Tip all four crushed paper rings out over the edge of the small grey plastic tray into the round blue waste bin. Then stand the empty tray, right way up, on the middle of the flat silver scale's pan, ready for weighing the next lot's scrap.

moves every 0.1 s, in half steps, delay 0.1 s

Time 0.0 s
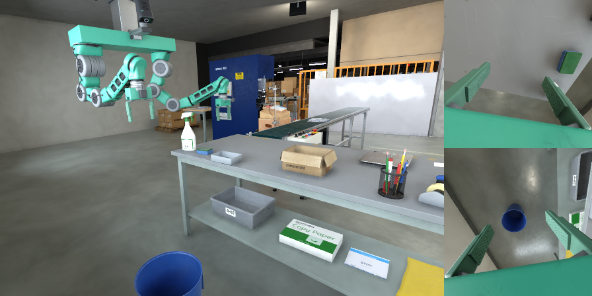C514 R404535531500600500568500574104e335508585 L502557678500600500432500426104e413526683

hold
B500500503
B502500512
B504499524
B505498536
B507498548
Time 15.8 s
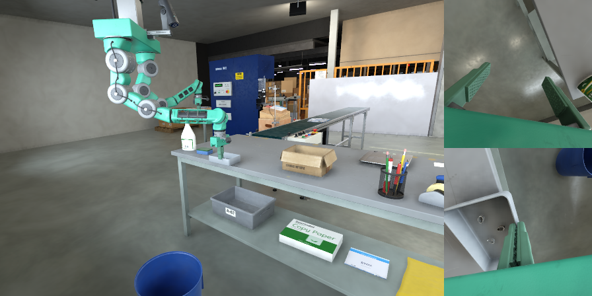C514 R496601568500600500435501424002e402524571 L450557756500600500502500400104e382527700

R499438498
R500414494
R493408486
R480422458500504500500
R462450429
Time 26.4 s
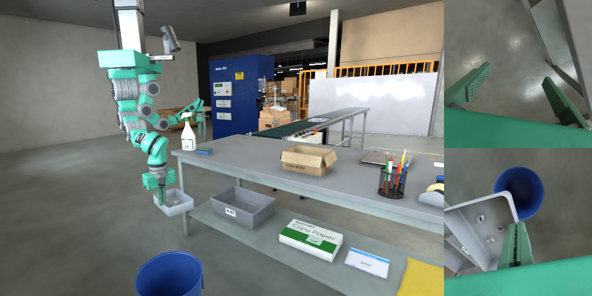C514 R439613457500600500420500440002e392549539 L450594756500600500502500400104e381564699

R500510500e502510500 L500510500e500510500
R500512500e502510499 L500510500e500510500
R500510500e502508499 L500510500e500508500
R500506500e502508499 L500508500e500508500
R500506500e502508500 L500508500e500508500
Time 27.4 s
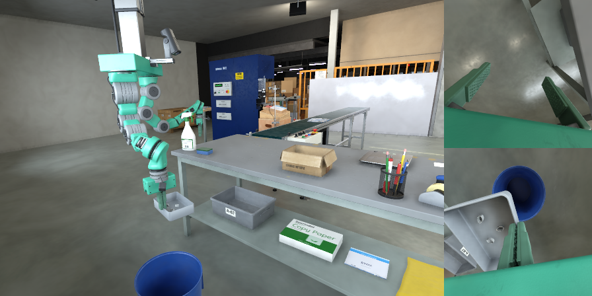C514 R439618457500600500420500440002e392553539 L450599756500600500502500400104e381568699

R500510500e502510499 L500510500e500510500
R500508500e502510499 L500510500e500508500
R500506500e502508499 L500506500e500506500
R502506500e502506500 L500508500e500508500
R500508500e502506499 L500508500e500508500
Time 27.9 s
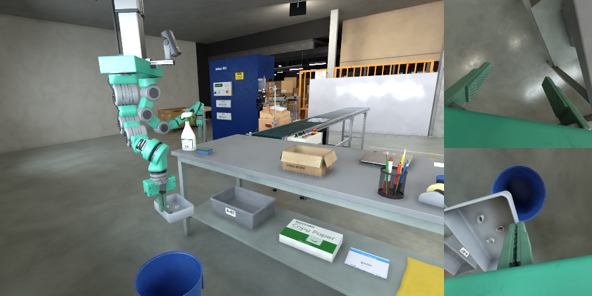C514 R440620457500600500420500440002e392556539 L450601756500600500502500400104e381570699

R500508500e502508499 L500508500e500508500
R500510500e500508498 L500508500e500508500
R500508500e502508500 L500510498e500508500
R500508500e502508500 L500508500e500508500
Re502508500 L500504500e501506502
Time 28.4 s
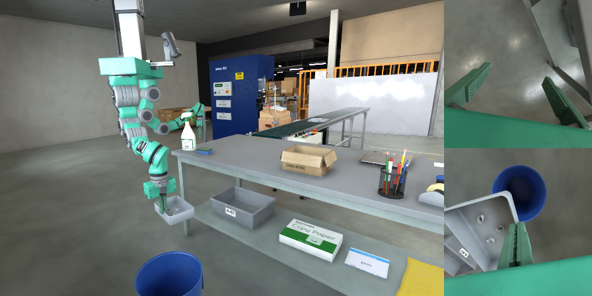C514 R440622457500600500420500440002e392557539 L450603756500600500502500400104e381572699

Re502506499 Le501504502
hold
hold
hold
R500494498496500499500 L500500500
R499488496488500497500
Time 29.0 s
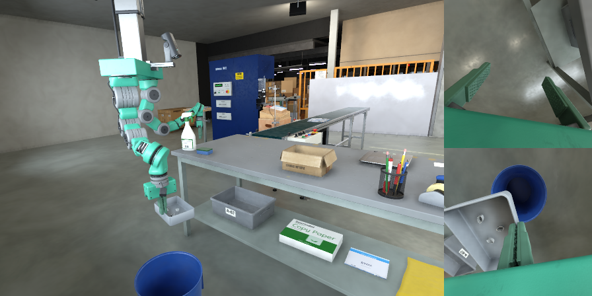C514 R440622457500600500420500440002e392559539 L450603756500600500502500400104e381573699

R499480489477500492500
R496478483468502488500
R489478468456504485500
R484480457449504481500
R479488453445506480500
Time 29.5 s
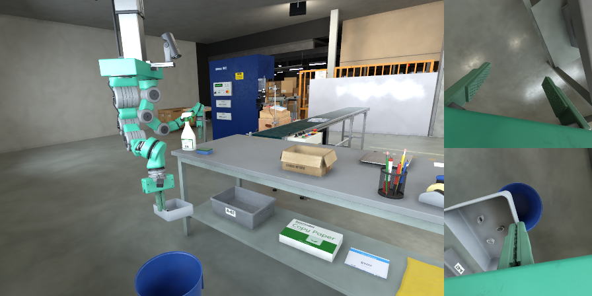C514 R438617452509596473418492443002e384566552 L450603756500600500502500400104e381573699

R476494455443506482500
R475498461441506481500
R473500467441506481500
R471504474440508483500
R472508479440508485500
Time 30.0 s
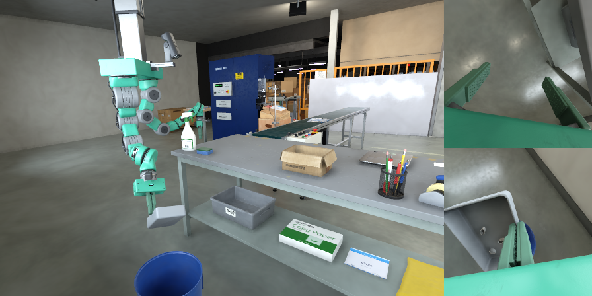C514 R432616442521569430413480454002e373575571 L450603756500600500502500400104e381573699

R476512490446506486500
R480512499452504488500
R484514506459504490500
R491516512467504492500
R494514517473502493500
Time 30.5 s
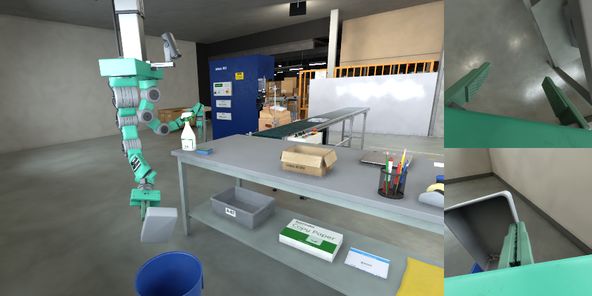C514 R426619441522531408409474469002e368582581 L449603756500600500502500400104e381573699

R493512519475502494500
R493514521477502494500
R493512521477504494500
R494512523475504494500
R495510528472502495500
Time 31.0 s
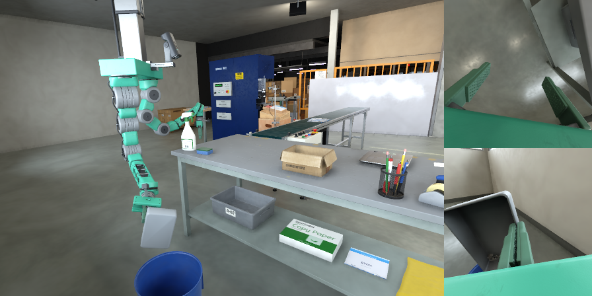C514 R425622445521513403407473476002e365587585 L450603756500600500502500400104e381573699

R495510530470500495500
R494510533468500494500
R495508538463500493500
R494506542459500492500
R494504542459498492500
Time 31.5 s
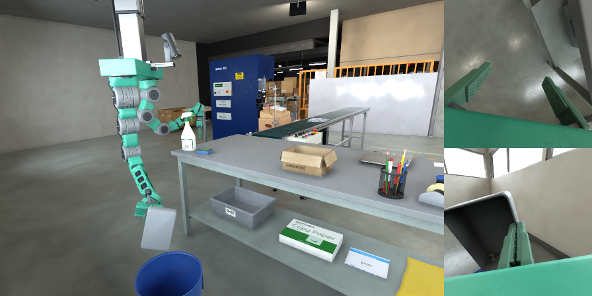C514 R423625453520485403405473485002e365588584 L449603756500600500502500400104e381573699

R494504540459500492500
R492506539461500492500
R493508537461500492500
R493510535463500493500
R493510529467502494500
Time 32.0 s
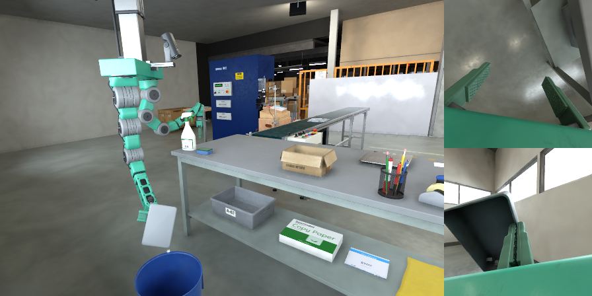C514 R421627465518448416403476493002e375590569 L450603756500600500502500400104e381573699

R495508519474502496500
R496504509484502496500
hold
hold
R498500501
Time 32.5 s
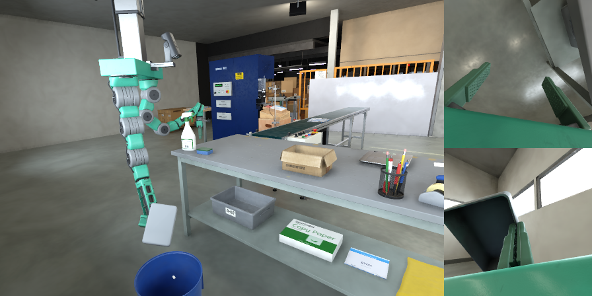C514 R420629469516436425402479497002e384587555 L450603756500600500502500400104e381573699

hold
hold
R502496492503500503500
R503490486512500503500
R503484478523500506500
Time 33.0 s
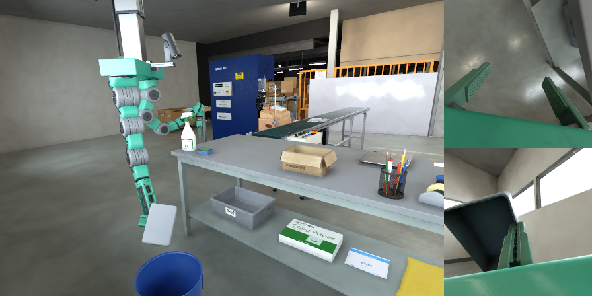C514 R420628468516437424402478497002e380589561 L450603756500600500502500400104e381573699

R503480470533502506500
R506470458544506507500
R511460449551510509500
R513454450554516505500
R511460457549524504500
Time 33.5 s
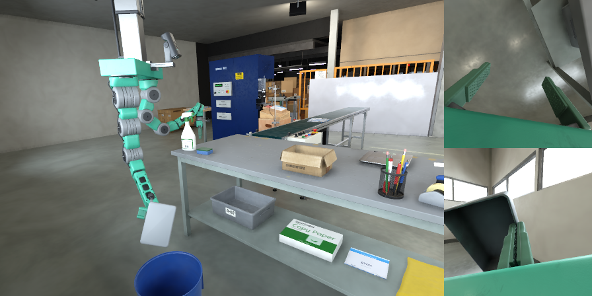C514 R422621458514468406404473495002e365589582 L450603756500600500502500400104e381573699

R512464462543530501500
R509464457544538499500
R505468456545544495500
R501474455546548491500
R496482458546550489500
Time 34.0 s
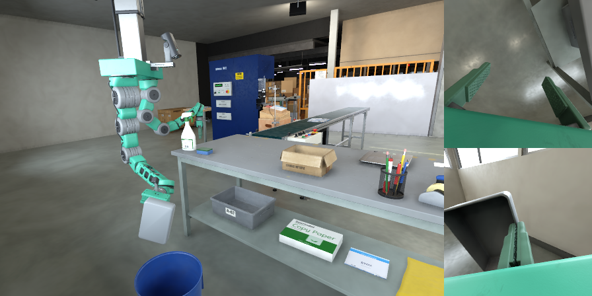C514 R423612449487502401405473512002e368589577 L449603756500600500502500400104e381573699

R489484462545550485500
R485486469544548482500
R482488475541550477500
R480490481537550474500
R481492485534550469500
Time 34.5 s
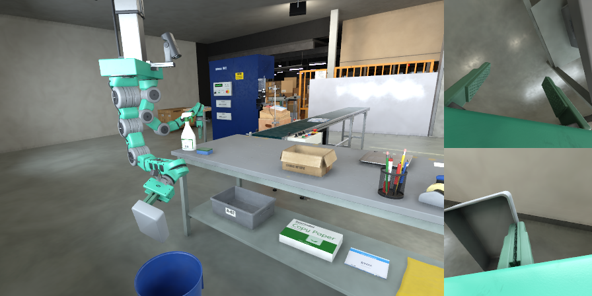C514 R420609439449545427414476545002e390584553 L450603756500600500502500400104e381573699

R484496492533548467500
R484496500529550466500
R488500507528550464500
R495502513524550461500
R500504515520548460500
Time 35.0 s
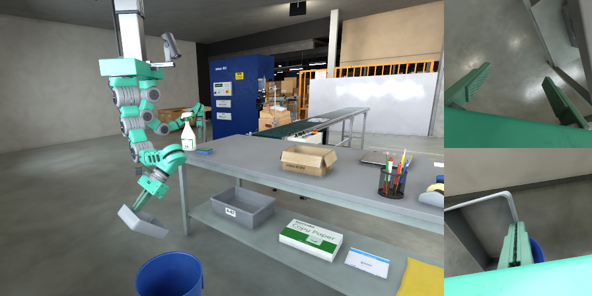C514 R417608439445577467434483573002e398573534 L450603756500600500502500400104e381573699

R505506520515548456500
R513510522513548456500
R519518521510546453500
R522524518506540450500
R519530513504528451500e464514512 Le500502500
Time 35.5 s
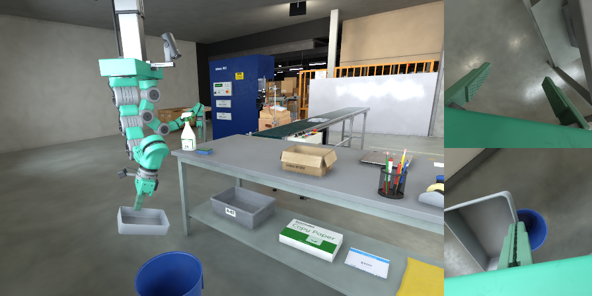C514 R420611443472596496464493593002e394571528 L450603756500600500502500400104e381573699

R514530510502518459500
R509526504499508471500
R506518501499504481500
R504508499499500489500
hold
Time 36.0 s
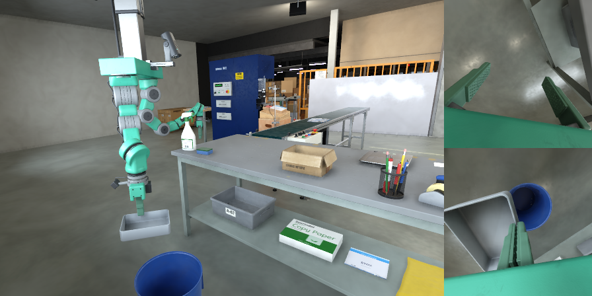C514 R423616445499600500474500597002e389574531 L450603756500600500502500400104e382573700

hold
hold
R498498500
R498492500 L500494500
R500484500e502486499 L500484500e500484500
R500472498e500470498 L500472500e500472500
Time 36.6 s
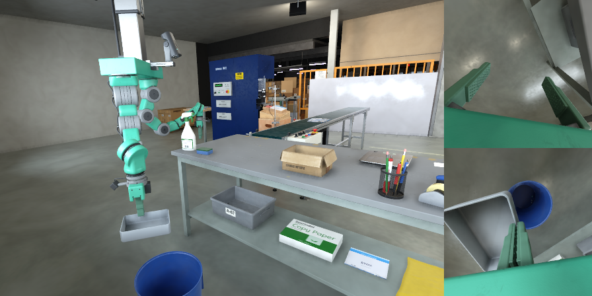C514 R423616445500600500473500596002e389573531 L450603756500600500502500400104e382572700

R500462498e500458500 L500462500e498460500
R500454500e500452500 L500456498e498452500
R500446500e500448500 L500446500e500446500
R500438500e500446498 L500440500e502442500
R500438500e500446498 L500438500e502442500
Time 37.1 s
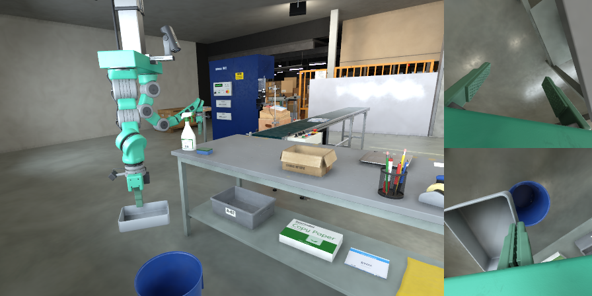C514 R423604445500600500473500596002e389561531 L449591756500600500502500400104e382559700

R500446500e500450500 L500446500e500448500
R500454500e500454500 L500454500e500454500
R500454500e500456498 L500456500e500456500
R500456500e500456500 L500456500e500456500
R500456500e500456500 L500456500e500456500
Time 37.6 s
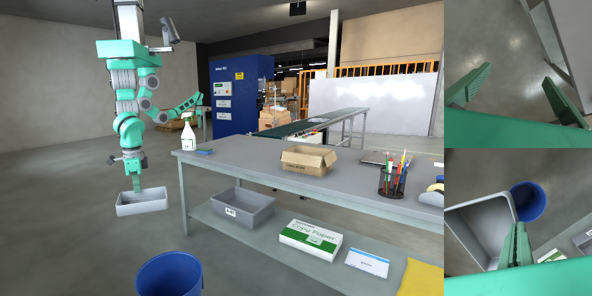C514 R423591445500600500473500596002e389549531 L450578756500600500502500400104e382547700

R500454500e500454500 L500454500e500454500
R500452500e500454498 L500452500e500454500
R500456500e500456500 L500458500e500456500
R500458500e500456500 L500460500e500458500
R500456500e500454500 L500456500e500456500
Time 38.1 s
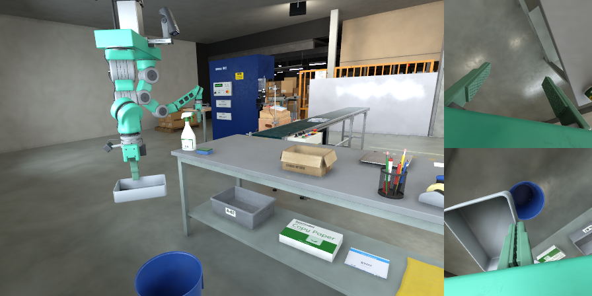C514 R423581445500600500473500596002e389539531 L450567756500600500502500400104e382538700

R500454498e500454498 L500452500e500454500
R500454498e500456498 L500454500e500454500
R500456500e500458500 L500458500e500458500
R500458500e500458500 L500460500e500458500
R502460500e500458500 L500460500e500458500
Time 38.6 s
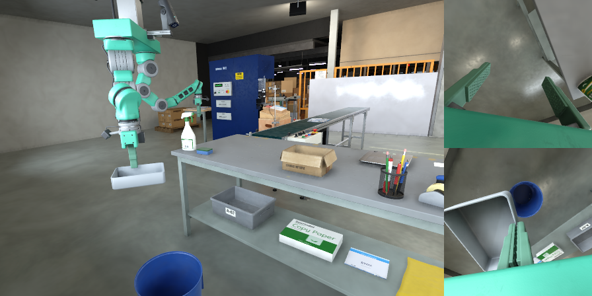C514 R423568445500600499473500596002e389526531 L450555756500600500502500400104e382524700

R500462500e500458500 L500462498e498460500
R500470500e500460502 L500470498e499466498
R500482500e500472502 L500482500e498476500
R500492500 L500492502
L500498500
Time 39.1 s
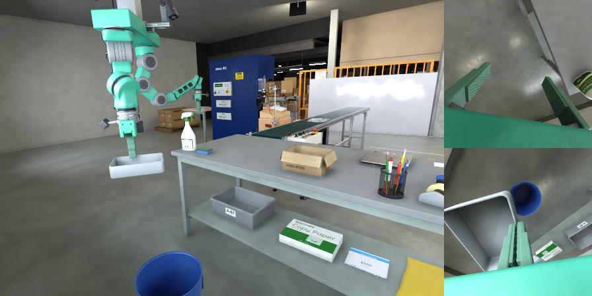C514 R423561445500600500474500596002e389518531 L450548756500600500502500400104e381517699

hold
hold
hold
hold
R500498500 B504499503
B510498507
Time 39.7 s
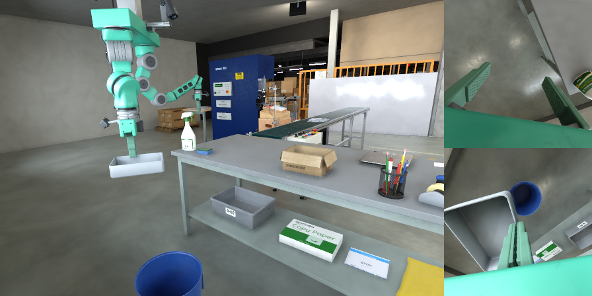C514 R423561445500600500473500596002e389518531 L450548756500600500502500400104e381517699

B518496513
B525495518
B531494522
B538493527
B544492531
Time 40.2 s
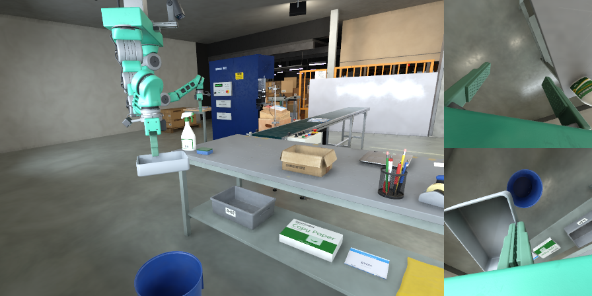C514 R445561446500600500468500595002e404518531 L454548759500600500508500400104e388517698

B550491536
B555490539
B559489543
B563489545
B568488548
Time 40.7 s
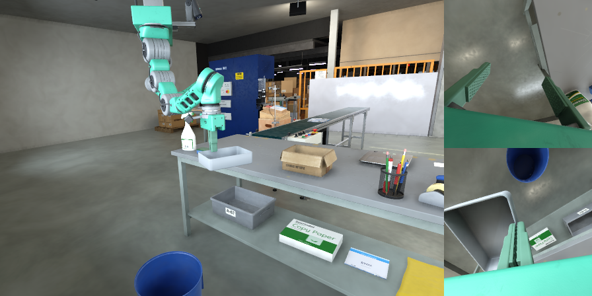C514 R504561456500600500453500589002e453518533 L464548766500600500523500403104e410517696

B571488550
B573488553
B574488554
B575487554
B574487553
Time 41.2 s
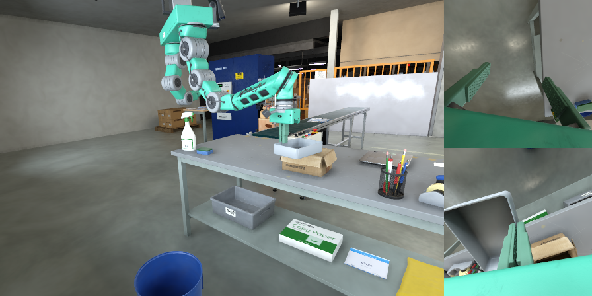C514 R573561481500600500438500578002e508518546 L476548777500600500541500409104e435517698

B575487553
B574488553
B572488551
B569488549
B565489547
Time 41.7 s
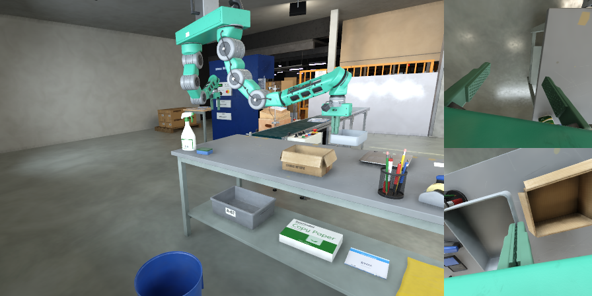C514 R636561517500600500424500565002e560518569 L485548790500600500557500418104e460517705

B561489544
B557490541
B553490537
B547492533
B540492529
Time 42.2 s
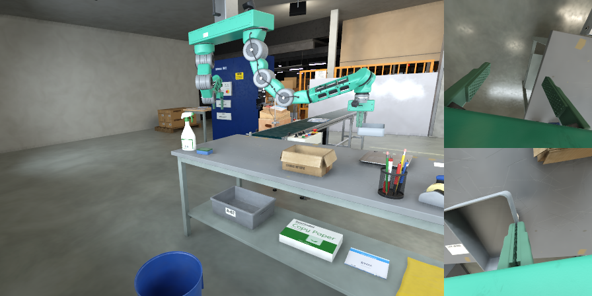C514 R676561550500600500416500555002e590518589 L490548801500600500568500426104e475517712

B534493526
B528494521
B521496515
B512497510
hold
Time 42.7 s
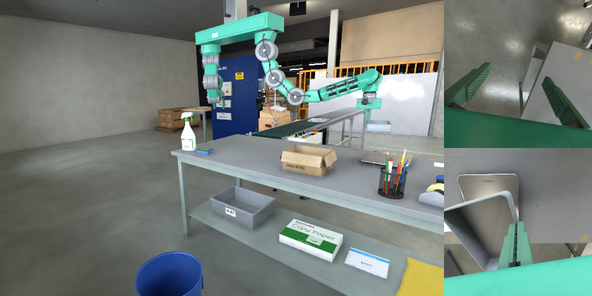C514 R697561572500600500412500548002e611518606 L492547807500600500573500432104e485517718

hold
hold
hold
hold
hold
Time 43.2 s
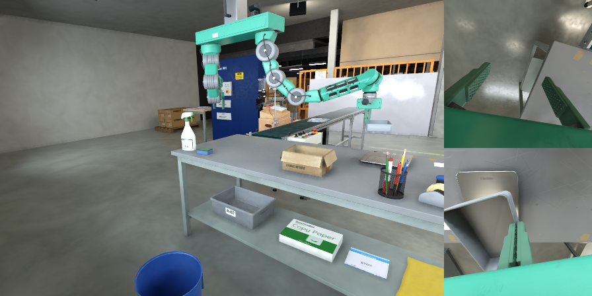C514 R697561571500600500412500548002e611518606 L491548806500600500573500432104e485517718

hold
R503502495500502500500
R509506488500506500500
R518514476500514500500
R525528467500520500500
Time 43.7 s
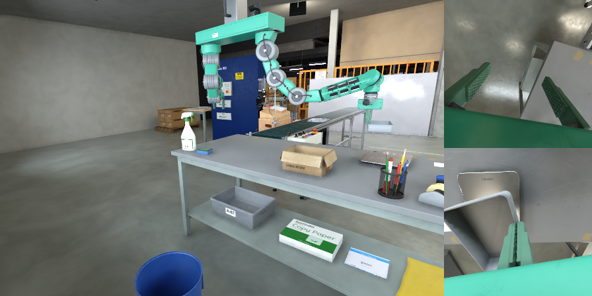C514 R699562569500600500414500552002e613517605 L491548806500600500573500432104e485517718

R528554462500524498500
R528578464500524498500
R519598474500520498500
R512600484499514498500
R506592493499508498500
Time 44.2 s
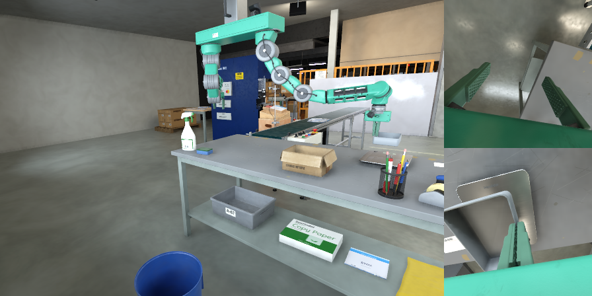C514 R704579561499600501424499565002e618513601 L491548806500600500573500432104e485517718

R502580499
R502560500
R500544500
R500532500
R502522500500500500517
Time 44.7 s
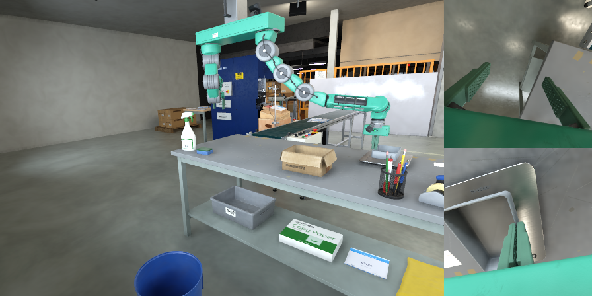C514 R704597561500600500426500567002e621512600 L491548806500600500573500432104e485517718

R502514500
hold
R500502500
hold
hold
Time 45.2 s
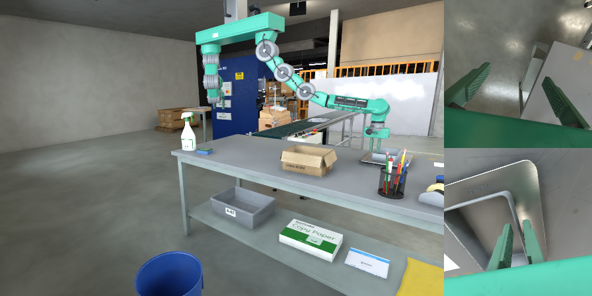C514 R704599561500600500426500567023e622511599 L491548806500600500573500432104e485517718

hold
hold
hold
R500492500498500500540
R500480500498502500540
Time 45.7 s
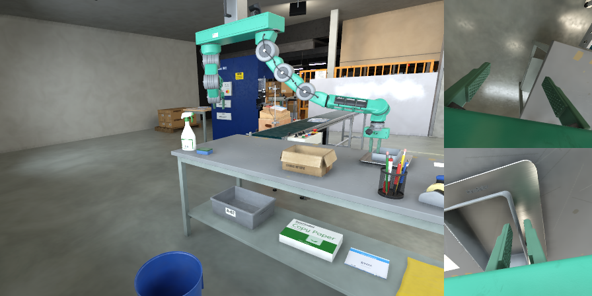C514 R705598561500600500426500567023e621511600 L491548806500600500573500432104e485517718

R500464500500502500540
R498450500500500500540
R498430500500500500540
R498418501500500500540
R495410503502500500540
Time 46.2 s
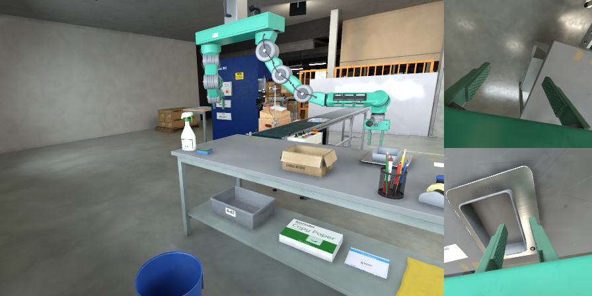C514 R704584561501600499427501568050e618514601 L491548806500600500573500432104e485517718

R493412504501500502540
R488426507500500502540
R485442509500500502535
R481466510
R484482506
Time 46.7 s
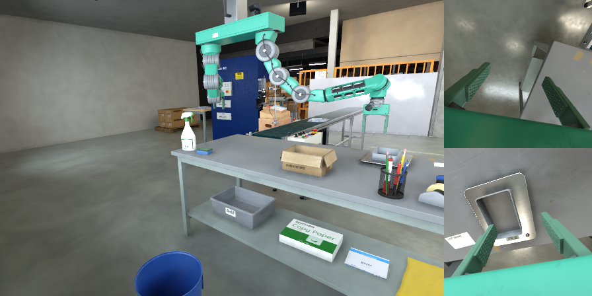C514 R701566563501600499427501568095e616515602 L491548806500600500573500432104e485517718

R489496503
hold
hold
hold
hold
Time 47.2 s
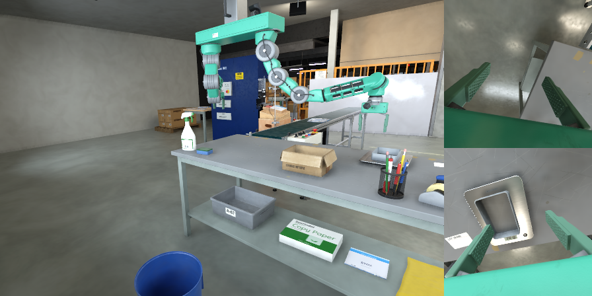C514 R700566563500600499427500568103e615516603 L491548806500600500573500432104e485517718

hold
hold
hold
hold
hold
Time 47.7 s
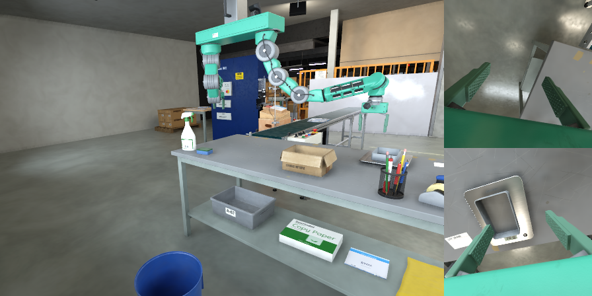C514 R700566563500600499427500568103e615515603 L491548806500600500573500432104e485517718

done
